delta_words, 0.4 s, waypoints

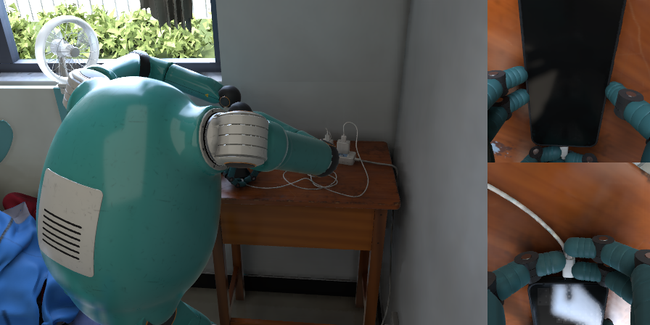R -44 839 1331, -1 100 0, -92 -1 -39, 1, tips 0 -11 129, 12 5 132, -12 9 131. L -76 824 1426, -1 100 0, 94 1 34, 70, tips 0 42 145, 12 -44 146, -12 -44 146. Base. Camera 1585, -3 50 87, 100 5 0

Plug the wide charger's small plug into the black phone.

R left 2 up 1 away 6 ccw 1 close 1t500516489i500488491m500483490 L right 2 down 4 near 6 ccw 1 close 14t500471493i500528496m500527496 B500500500
